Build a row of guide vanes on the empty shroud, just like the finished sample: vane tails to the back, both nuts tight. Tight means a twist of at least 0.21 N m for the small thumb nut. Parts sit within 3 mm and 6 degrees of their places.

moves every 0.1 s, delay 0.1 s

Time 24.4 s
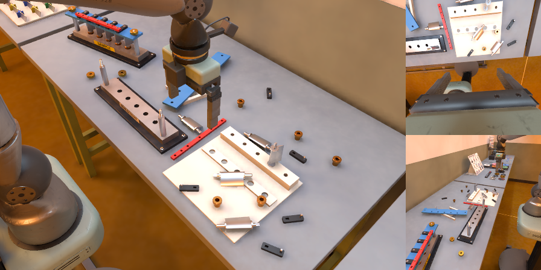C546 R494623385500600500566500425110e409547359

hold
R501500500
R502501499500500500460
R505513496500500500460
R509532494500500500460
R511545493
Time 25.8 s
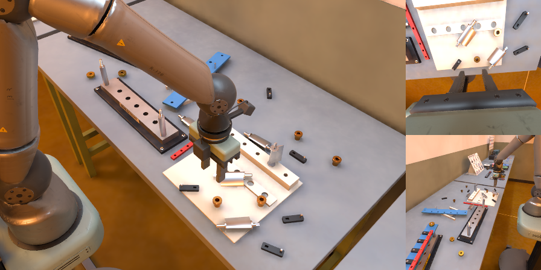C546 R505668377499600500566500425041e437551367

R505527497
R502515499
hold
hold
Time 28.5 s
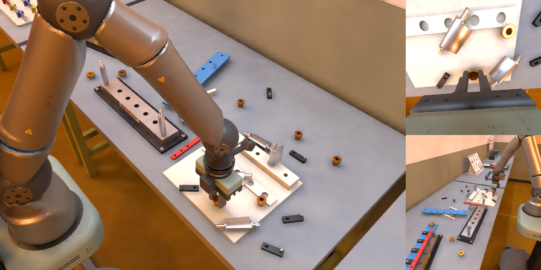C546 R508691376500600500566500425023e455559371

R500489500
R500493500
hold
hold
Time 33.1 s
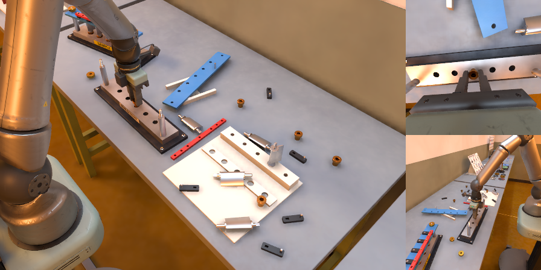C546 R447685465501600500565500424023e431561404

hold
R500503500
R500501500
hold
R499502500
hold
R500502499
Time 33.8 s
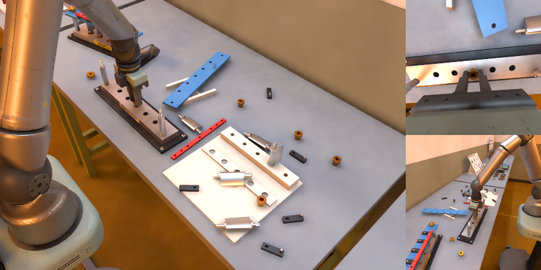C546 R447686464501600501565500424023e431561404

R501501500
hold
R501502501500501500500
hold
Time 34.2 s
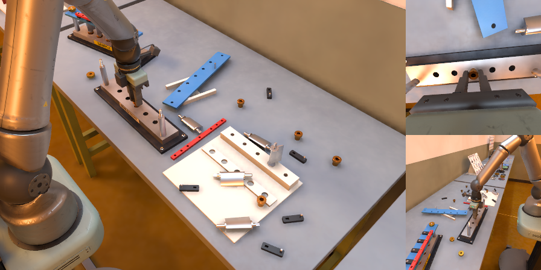C546 R447685464501600500565500424023e432561404

R500502501
hold
R499502501
hold
R498502500
hold
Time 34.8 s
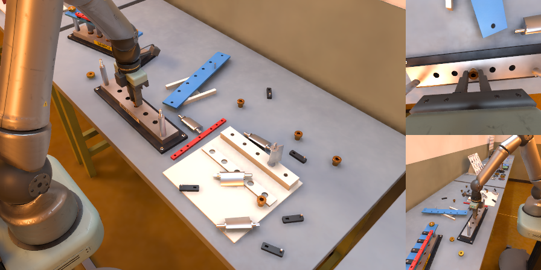C546 R447685465501600501564500424023e431561404

R499502500
R500503500
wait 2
R500502500
R501501500
hold
R502502500
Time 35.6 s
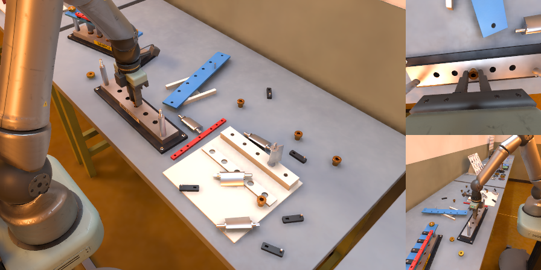C546 R447686465501600501565500424023e431561404

R501502501
hold
R500502502
R499502501
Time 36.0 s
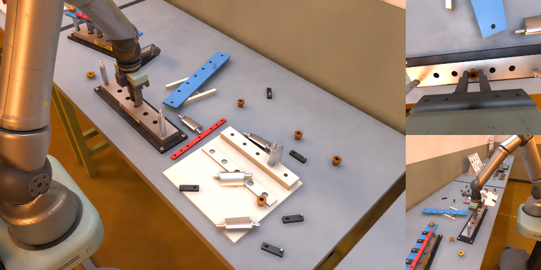C546 R447686465501600501565500424023e432561404

R498502500
hold
R498502499
hold
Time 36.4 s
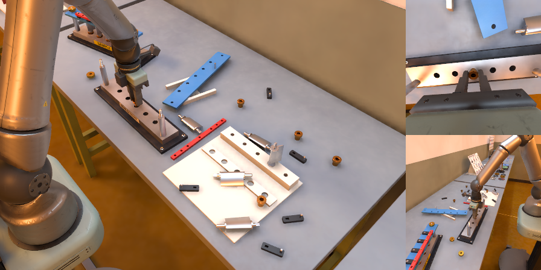C546 R447686465501600501564500424023e431561404

R498502498
R499502498
R500501498
R501501499
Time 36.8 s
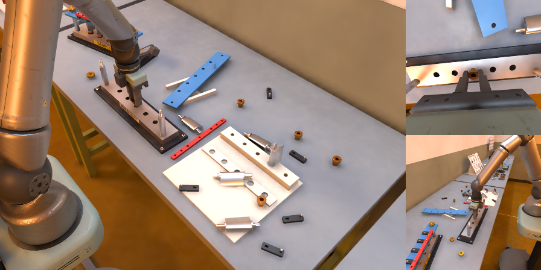C546 R447686464501600501565500424023e431560404

R502501500
hold
R502501501
hold
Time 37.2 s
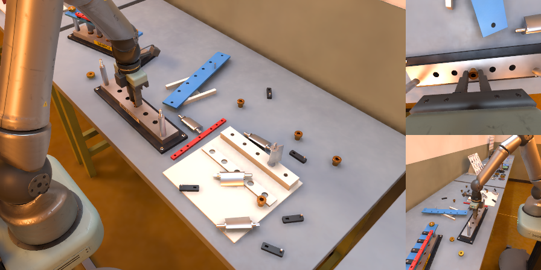C546 R447686464500600501565500424023e432561404

R501502501
R500503500
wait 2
R499502500
R499501500
R498501500
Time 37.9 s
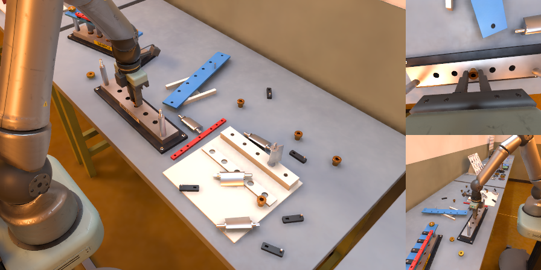C546 R447686465501600501565500424023e431561404

R497502499
R498502499
R500501498
R502501499
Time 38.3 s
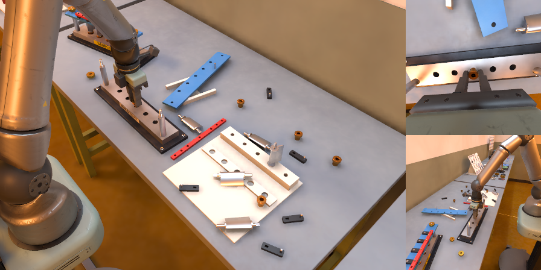C546 R446686464501600501565500424023e431560404

hold
R503501500
R503501501
R503501501
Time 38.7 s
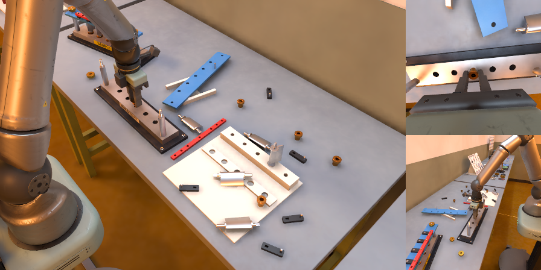C546 R447686464500600501565501424023e432561404

R502501502
hold
R500501502
R499501501
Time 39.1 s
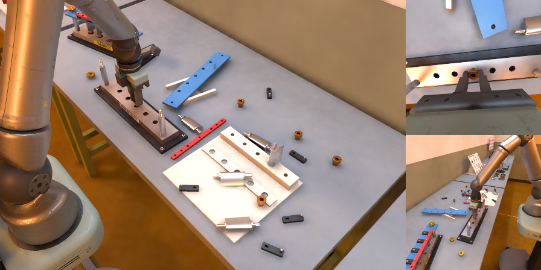C546 R447686465501600501565500424023e432561404

R498502501
R497502500
R497502499
R497502498
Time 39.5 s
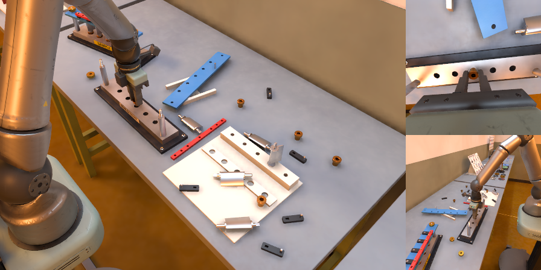C546 R447686465501600501564500423023e431561405

hold
R500502500
R501502500
hold
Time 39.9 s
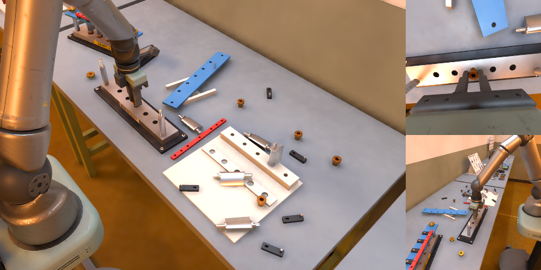C546 R446686464501600501565500424023e431561404

hold
R501502501
R501501501
R502501501
R502502500
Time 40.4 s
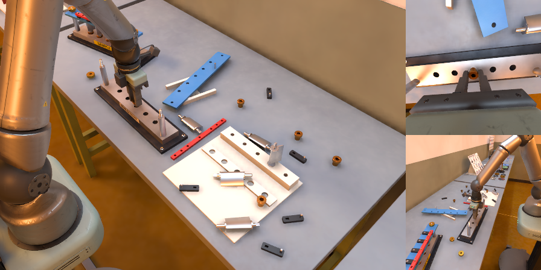C546 R447686465501600501565500424023e431561404

R501502501
hold
R500502501
R499502501
R499502500
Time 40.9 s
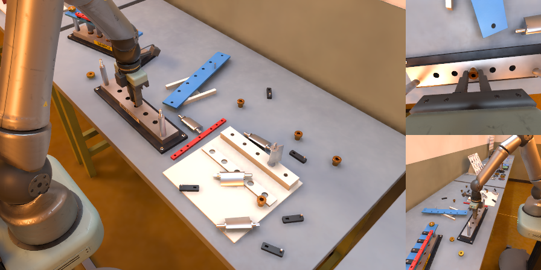C546 R447686465501600500565500424023e431561405

hold
R499502499
R499502498
R500502499
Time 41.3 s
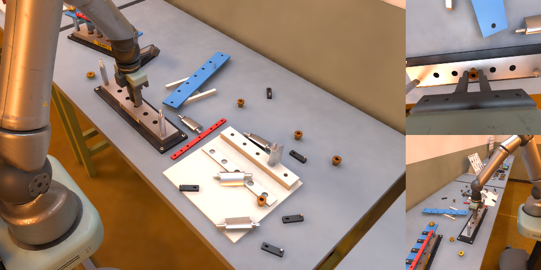C546 R447686465501600501565500424023e431561404

R502502500
hold
R502502501
R501503501
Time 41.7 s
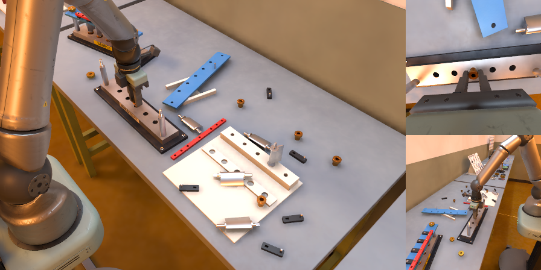C546 R447686464500600501565500424023e432561404

R500503501
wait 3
R500501501
R499501501
R497502501
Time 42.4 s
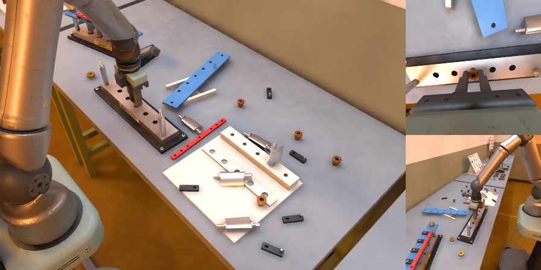C546 R447686464501600500565500424023e431561404

R498502499
hold
R500501498
R502501498
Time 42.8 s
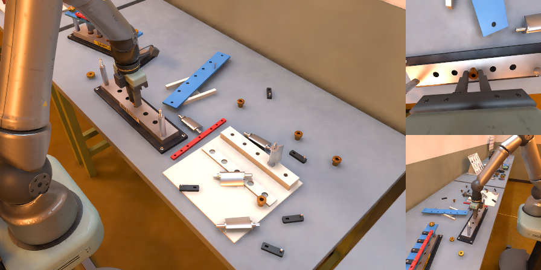C546 R446686464501600501565500424023e431561404

R503501499
R504501500
R504501501
R504501502
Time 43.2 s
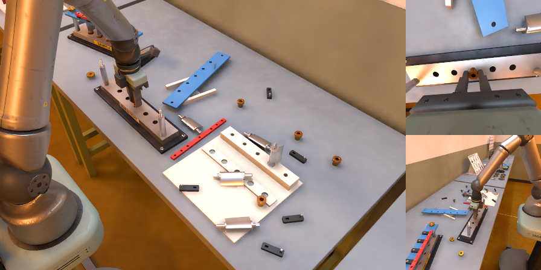C546 R446686464500600501565501424023e432561404

R503501502
R502502502
R500502502
R499502502
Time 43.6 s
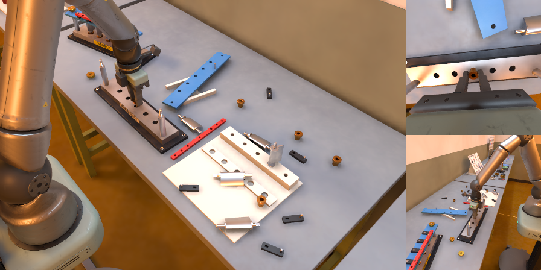C546 R447686465500600500564500424023e432561405

R498502502
R497502501
R497502500
R497502499
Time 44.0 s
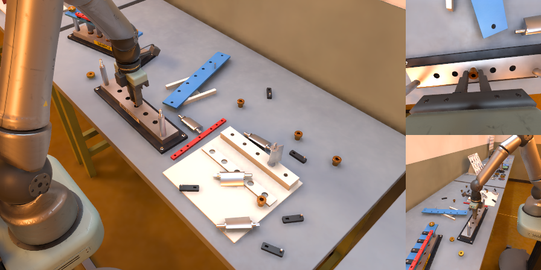C546 R447686465501600501564500423023e431561405

R498503499
R500503500
R501503500
hold
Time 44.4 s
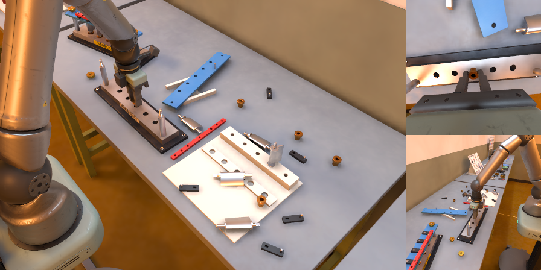C546 R446686465501600501565500424023e431561404

hold
R501502500
R501501500
hold
R501502499
hold
R502502500
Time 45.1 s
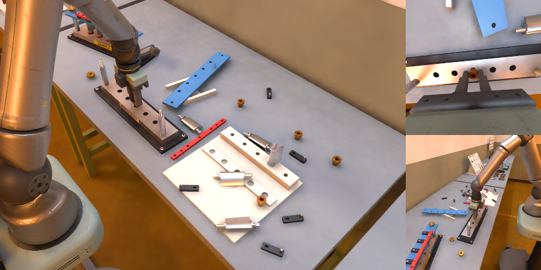C546 R447686464501600501565500424023e431561404

R501502501
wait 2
R500502501
hold
R499502501
R499502500
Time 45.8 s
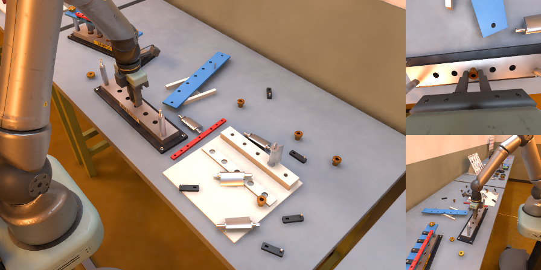C546 R447686464501600500565500424023e431561404

hold
R500502499
R501502499
R501502500
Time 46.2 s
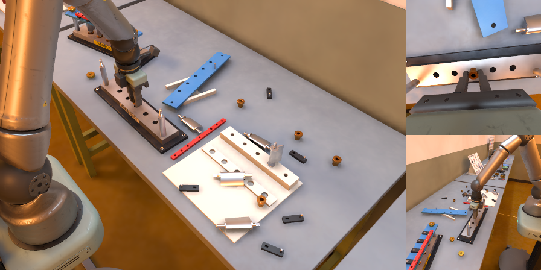C546 R447686464501600501565500424023e431561404

R500503501
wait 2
R501502500
R500501501
hold
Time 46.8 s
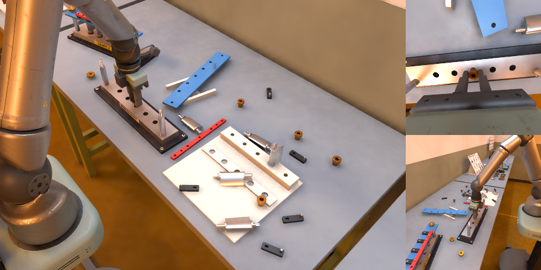C546 R447686464500600501565500424023e431561404

R499502502
R499502501
R499502500
R499502499
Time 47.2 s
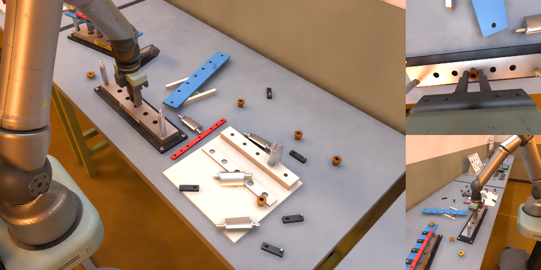C546 R447686465501600501564500424023e431561405

R500502499
hold
R501501499
R502501499
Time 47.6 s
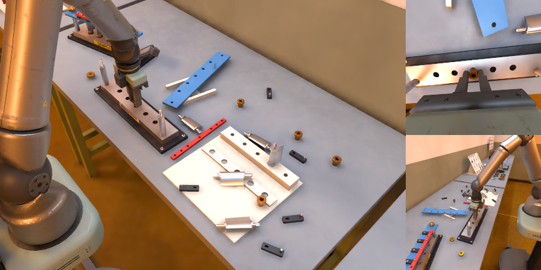C546 R446686464501600501565500424023e431561404

hold
R502501501
hold
R502502502
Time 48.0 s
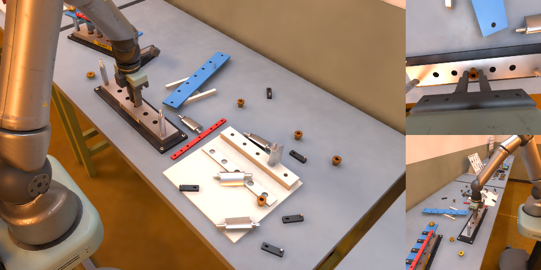C546 R447686464500600501565500424023e431561404

hold
R501502502
R500502502
R499502501
hold
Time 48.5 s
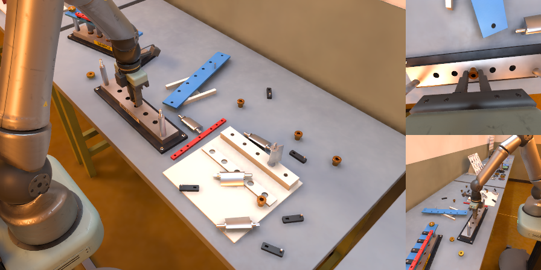C546 R447686465501600500565500424023e431561405

R499503500
R500503499
hold
hold
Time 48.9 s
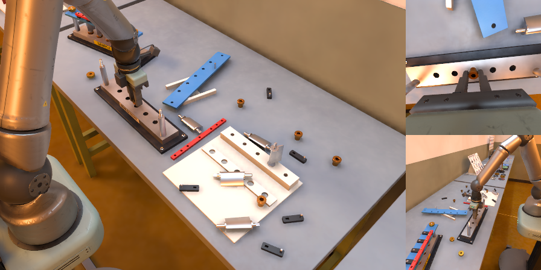C546 R447686465501600501565500424023e431561404

hold
R500501499
R499501498
R499502498
hold
R502501499
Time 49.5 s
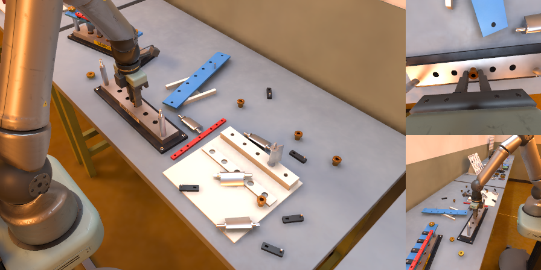C546 R446686464501600501565500424023e431561404

R503501500
hold
R503501501
R503501502
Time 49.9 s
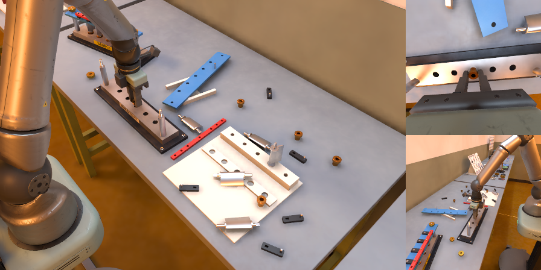C546 R447686464500600501565501424023e432561404

R502501502
R501502502
R499502502
hold
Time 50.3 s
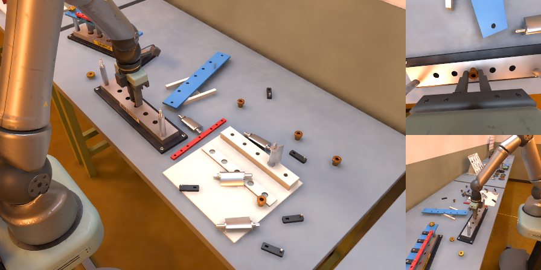C546 R447686465500600500565500424023e432561405

R498502501
R498502500
R498502499
R498502498
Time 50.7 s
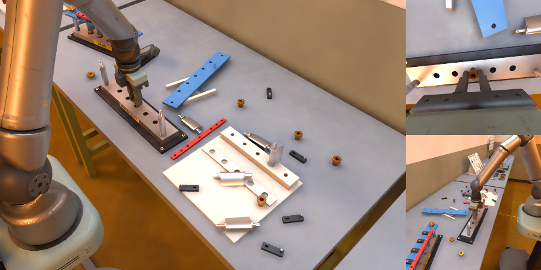C546 R447686465501600501564500424023e431561405

hold
R500501499
R501502500
R502503501
hold
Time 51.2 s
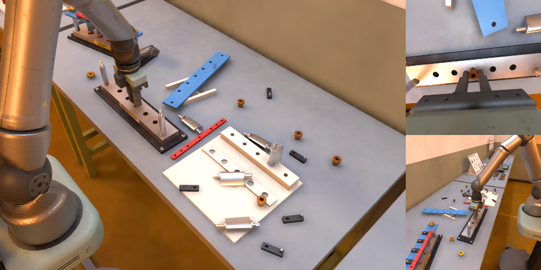C546 R446686464501600501565500424023e431561404

hold
R502499501
R502496501499500501500
R500494500494500507500
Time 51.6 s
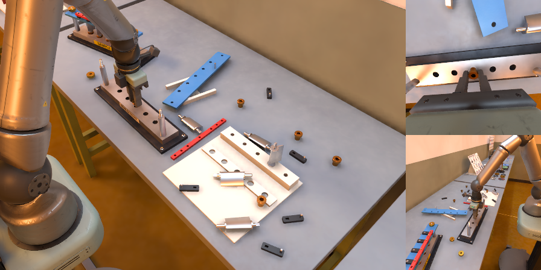C546 R447686464500600501565500424023e431561404

R499494500489500513500
R500495500489500513500
R499496500491500511500
R499498499495500506500
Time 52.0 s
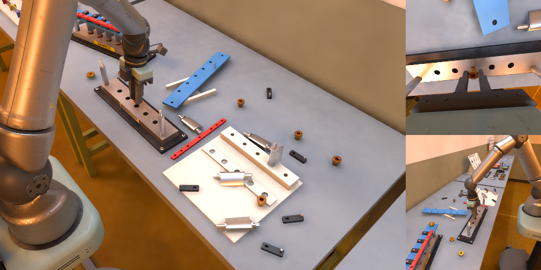C546 R447683464486598488565500424023e437564407

R500500500
hold
hold
hold
